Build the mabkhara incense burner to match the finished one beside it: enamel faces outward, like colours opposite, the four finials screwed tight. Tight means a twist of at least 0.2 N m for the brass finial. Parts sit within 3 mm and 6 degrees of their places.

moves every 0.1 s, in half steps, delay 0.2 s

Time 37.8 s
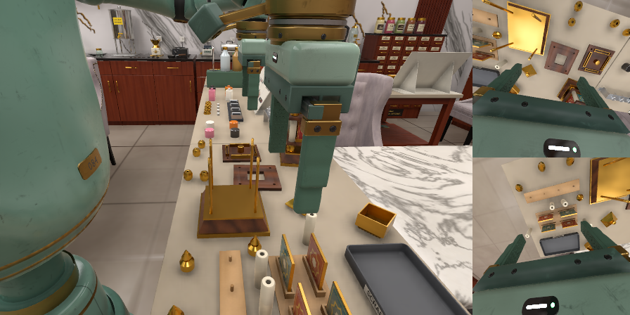C526 R514535310500600500493500600110e499459242 L508537396500600500493500600110e463485453

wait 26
L493504503500500500496
L485512509500500500487
L471522515
R497498501 L457530518500500500487
L450538522
L443544525500500500487
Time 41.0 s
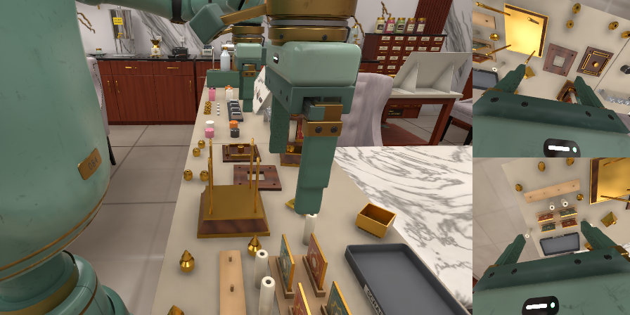C526 R515535310500600500493500600110e499459243 L504541399500600500493500600084e457487456

L441548524
L444548523500500500488
L447550523
L455554521500500500496
L466562516
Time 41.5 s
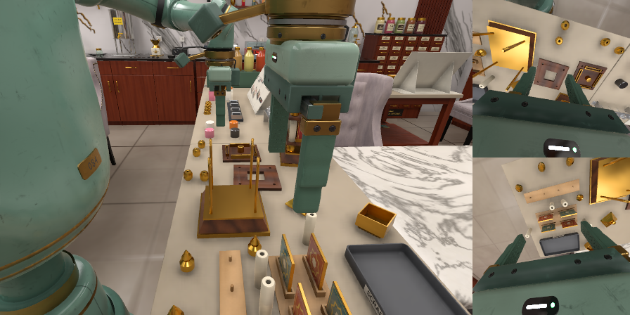C526 R514535310500600500493500600110e499459242 L488554405500600500493500600059e443489462

L475570510500500500495
L483576503
L488576500500500500497
L491566499
L494552498
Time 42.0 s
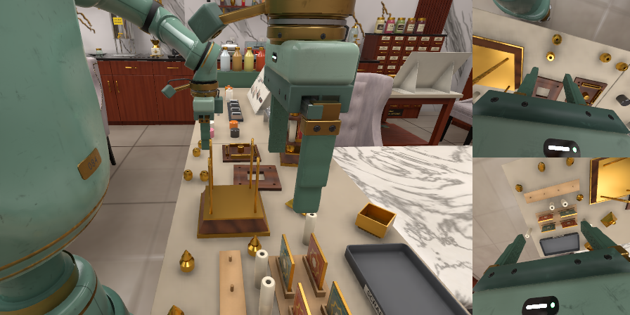C526 R514535310500600500493500600110e499459242 L481574408500600500493500600047e439496462

L494536498
L497518498
L498508499
L500502500500500500503
hold
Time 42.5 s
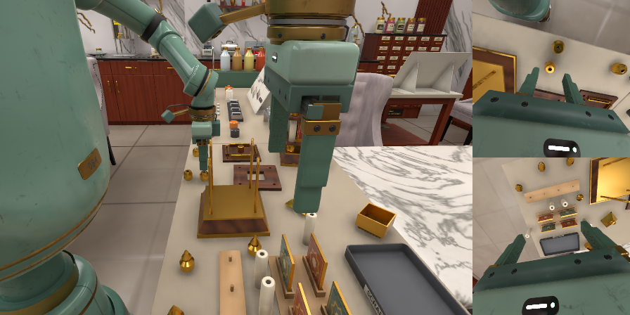C526 R514535310500600500493500600110e499459243 L480585408500600500493500600047e440500460

L500498500500500500496
hold
hold
L498508499
L498518499500500500495
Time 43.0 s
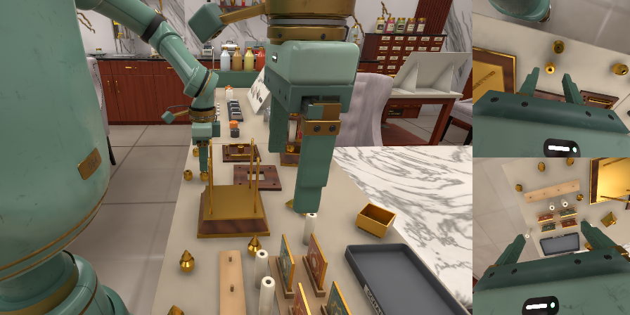C526 R514535310500600500493500600110e499459243 L480585408500600500493500600046e440500460

L499532497
L501540496
L499534497
L501518498
L500508500
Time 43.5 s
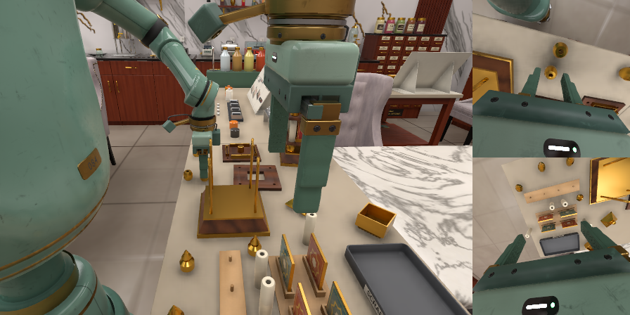C526 R514535310500600500493500600110e499459243 L480592407499600500493500600041e441504458

L500502500499500497503
hold
L500498500500500500496
hold
hold
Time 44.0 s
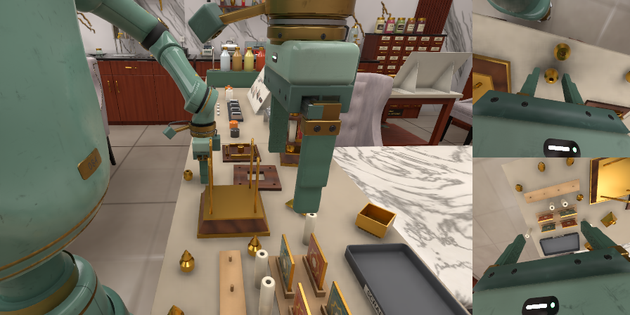C526 R514535310500600500493500600110e499459243 L480594407501600499493501600044e441505458

hold
L498500499500500500479
hold
hold
hold
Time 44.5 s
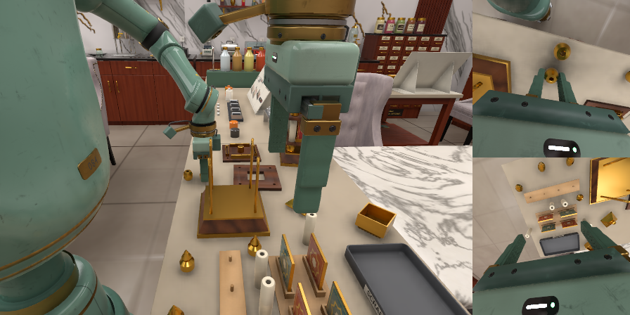C526 R514535310500600500493500600110e499459243 L480594407500600499493501600024e441505458

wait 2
L500488500
L501474498
L499456497
L499440497
L505426496
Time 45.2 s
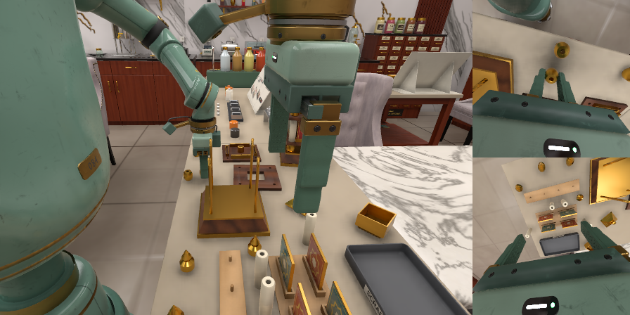C526 R514535310500600500493500600110e499459243 L480589407500600499494501600024e440502459

L510420492
L518422488
L524424482
L526424474
L528424468
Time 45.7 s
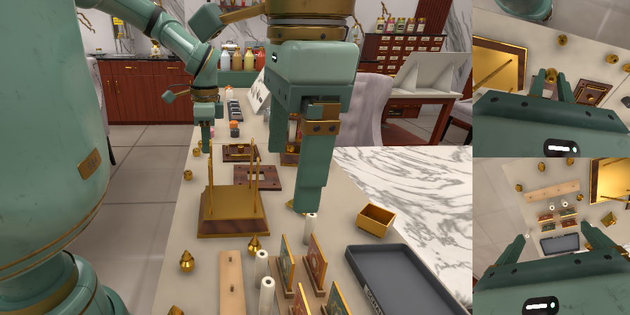C526 R514535310500600500493500600110e499459243 L484567404501600499493501600024e442495461

L529428466
L531436463
L536452452
L539466440
L539482430
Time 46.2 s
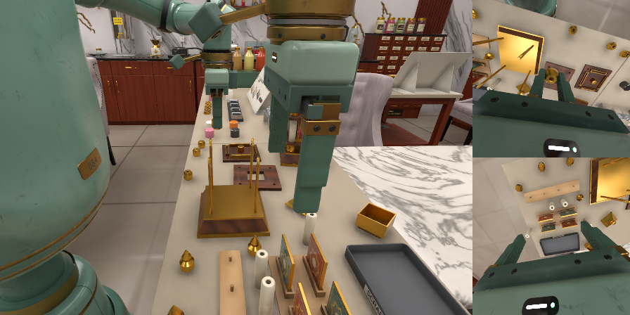C526 R514535310500600500493500600110e499458243 L492549394500600499493501600024e455492456

L538496427
L539498425
L540496424
L541496422
L539498425
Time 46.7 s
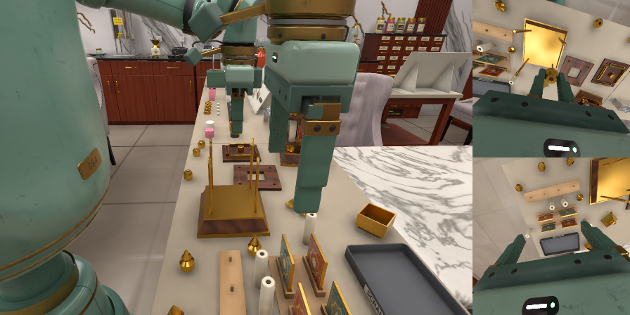C526 R514535310500600500493500600110e499458243 L504547374500600500493500600024e475493440

L533502435
L525508452
L512514474
L503516492
hold
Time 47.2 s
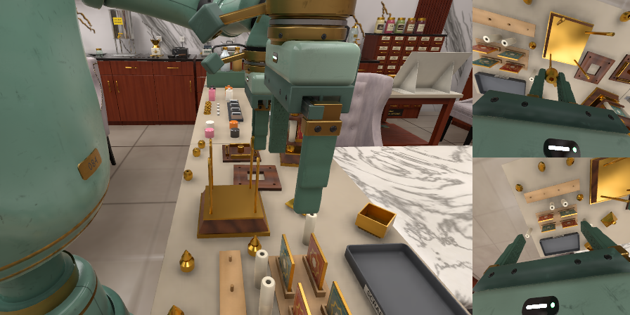C526 R514535310500600500493500600110e499458243 L512549358500600500493500600024e485494426

L499502502500500500500
hold
hold
hold
L501500503
L502502504
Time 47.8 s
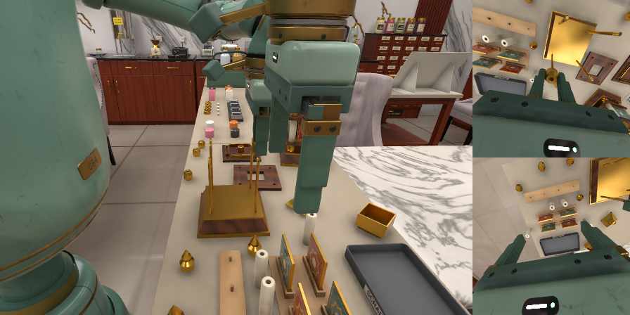C526 R514535310500600500493500600110e499459243 L512550359500600500493500600024e485495426

L502504504
L501506503
L499508502
L500508500
L498510499
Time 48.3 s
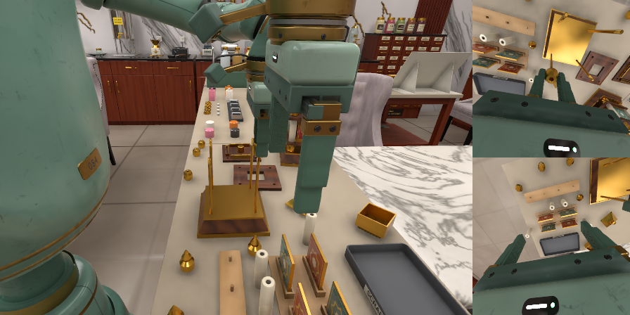C526 R514535310500600500493500600110e499459243 L512552359500600500493500600024e484496426

L497512501
L499512502
L500510500
L500510500
L498508499
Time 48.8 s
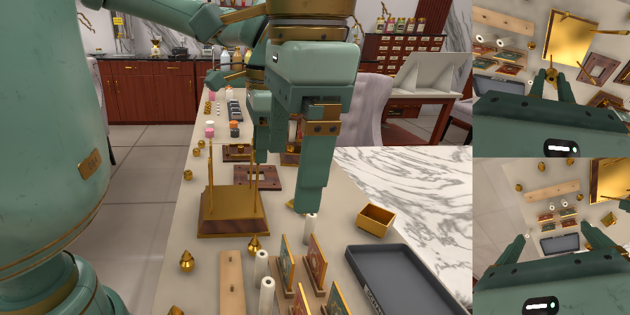C526 R514535310500600500493500600110e499459243 L512555359500600500493500600024e484498426

L498504499
hold
hold
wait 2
L500500500
L500504500
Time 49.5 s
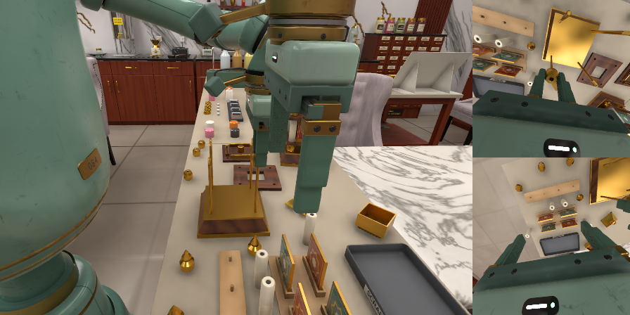C526 R514535310500600500493500600110e499459243 L512556359500600500493500600024e483499426

L499508502
L499510502
L500510500
L500510500
L499512502
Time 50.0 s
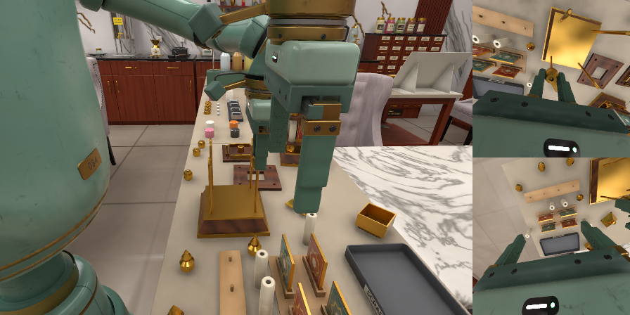C526 R514535310500600500493500600110e499459243 L512559359500600500493500600024e483501425

L499512502
L500510500
L502508501
L502510501
L502510501
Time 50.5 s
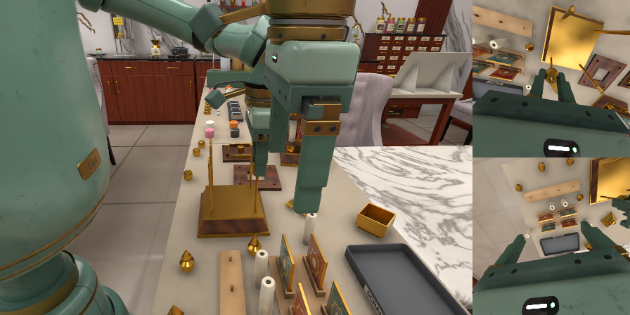C526 R514535310500600500493500600110e499459243 L512562359500600500493500600024e482502425

L502510501
L500512500
L500512500
L500510500
L500508500
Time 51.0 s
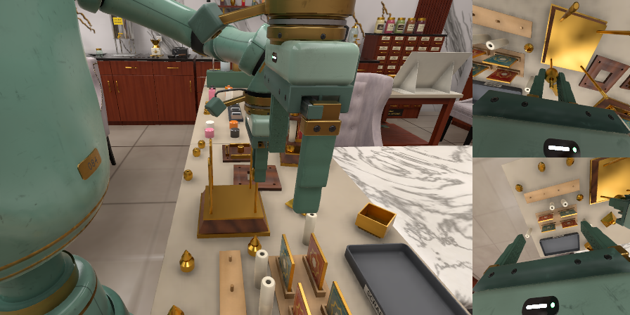C526 R514535310500600500493500600110e499459243 L512565359500600500493500600024e482504425

L500510500
L500510500
L500510500
L500510500
L502510501
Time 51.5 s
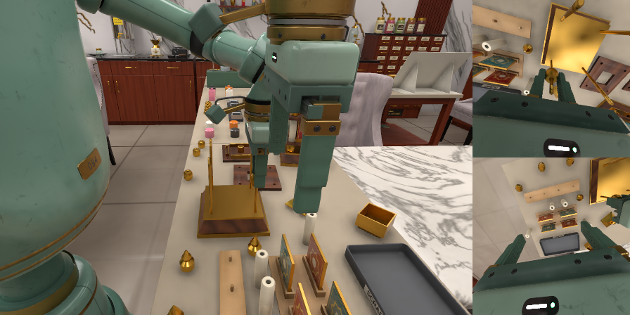C526 R514535310500600500493500600110e499459243 L512568359500600500493500600024e481506424

L502508501
L502508501
L502510501
L502512501
L502510501
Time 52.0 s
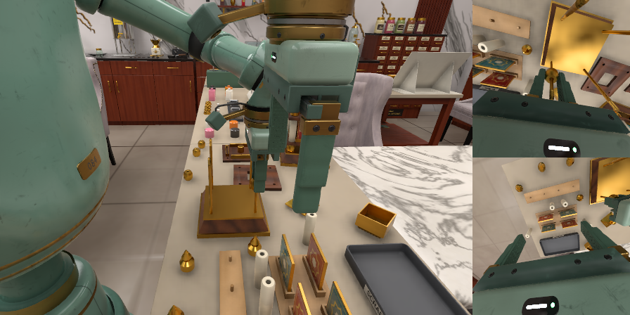C526 R514535310500600500493500600110e499459243 L512571359500600500494500600024e481508424

L502510501
L502510501
hold
hold
hold
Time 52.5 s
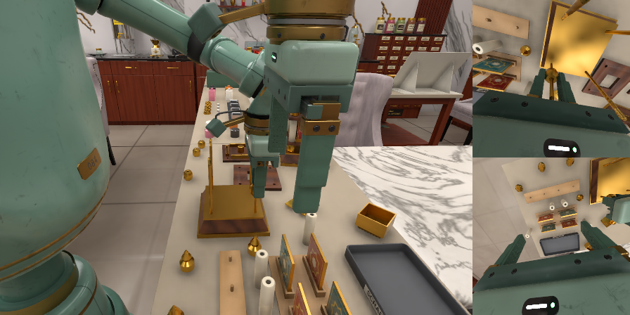C526 R514535310500600500493500600110e499459243 L512573359500600500494500600024e480509423

L500500500
hold
hold
L500498500
hold
hold
hold
hold
L500500500500500500516
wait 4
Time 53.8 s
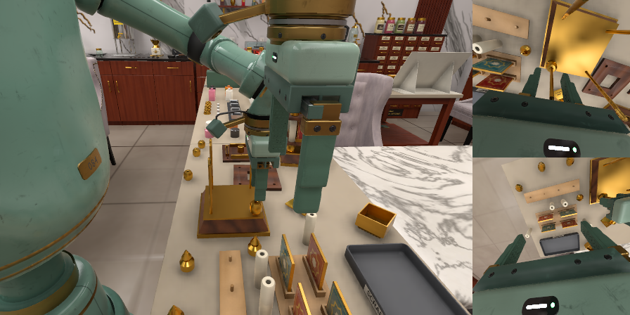C526 R514535310500600500493500600110e499459243 L512574359500600500493500600040e480509423

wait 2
L497498501
L496490502
L496480502500500500504
L496460502
L499442502
L500426500
L499418502
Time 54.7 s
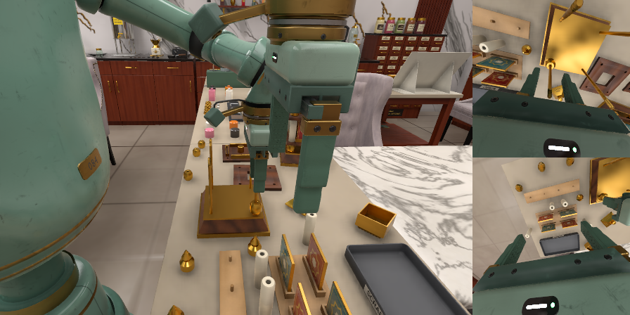C526 R514535310500600500493500600110e499459243 L512565360500600499494501600044e481504425

L491428513
L481444528
L470470550
L461492570
L457500580e442500570
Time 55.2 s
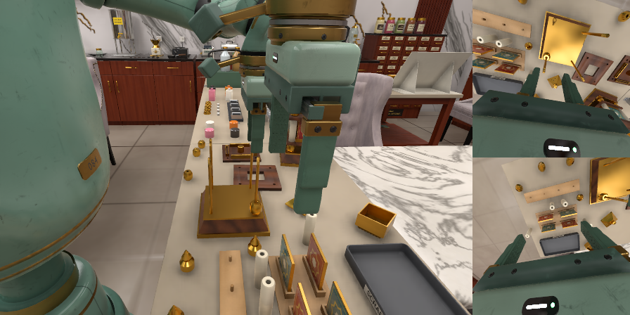C526 R514535310500600500493500600110e499459243 L508549366501600499493501600044e481493433

L459500581
L460502579
L459504578
L456506579
L453508575
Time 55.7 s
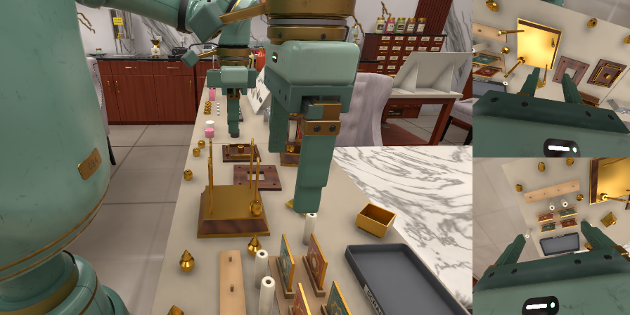C526 R514535310500600500493500600110e499459242 L497549388500600499493501600044e463491452

L452518562
L451532549
L452550533
L451562520
L450566518
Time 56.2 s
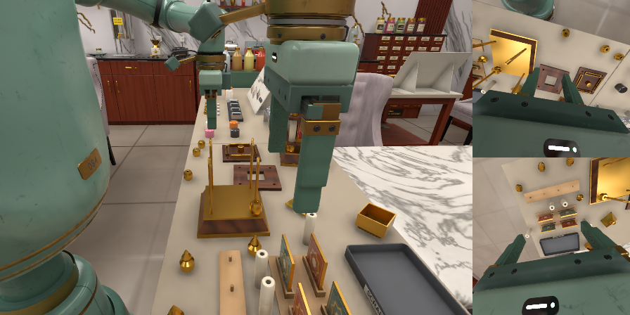C526 R514535310500600500493500600110e499459242 L484557403500600499494501600044e443490462

L449570519
L450572518
L453574517
L468576512
L482578505
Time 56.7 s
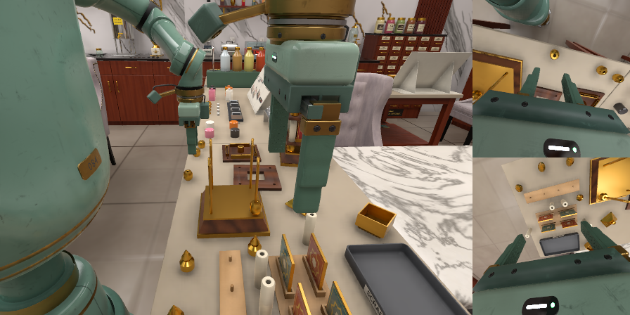C526 R514535310500600500493500600110e499459242 L470577408500600500494500600044e434493464

L494568501
L500556500
L501538498
L499522497
hold
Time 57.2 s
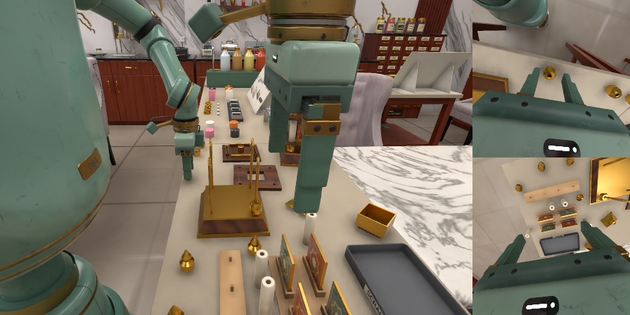C526 R514535310500600500493500600110e499459242 L468594409500600500494500600044e435501461

hold
hold
hold
L498500499501500498475
hold
L500500500500500500500
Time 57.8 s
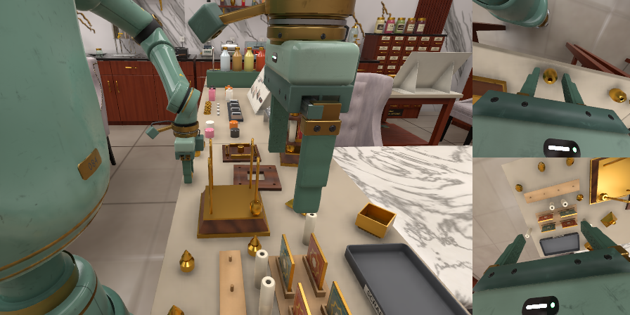C526 R514535310500600500493500600110e499459243 L468595409500600500493500600042e435502461

hold
hold
hold
L500490500
L500478500
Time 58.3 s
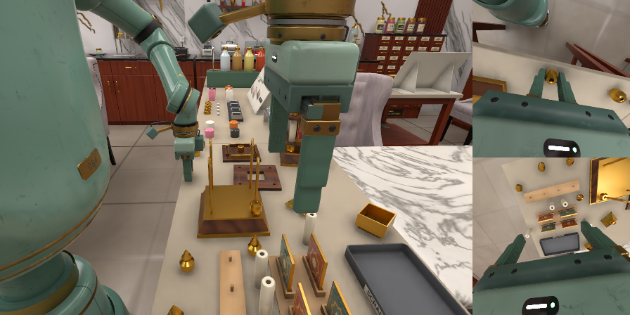C526 R514535310500600500493500600110e499459243 L468595409500600500493500600025e435502461

L501460498
L502442497
L506428494499500502500
L513420492
L522420488
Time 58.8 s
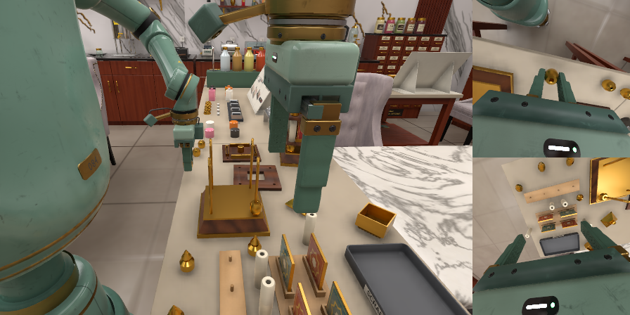C526 R514535310500600500493500600110e499459243 L469582408500600499493501600025e434496463

L531420482
L534422477
L535424473
L535428468
L537432462e559490483
